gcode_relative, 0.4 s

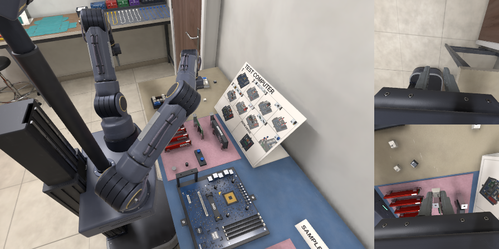R 440 187 123, -1 -19 -98, 100 -8 0, 18. L 101 680 133, 0 0 -100, 100 -1 0, 29. Base. Camera 189 -512 770, 20 64 -74, 95 -32 -2

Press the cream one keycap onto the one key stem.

T1 G91 G1 X-56.9 Y95.5 Z-0.2 A0.2 B-0.2 C39.6 S15.8
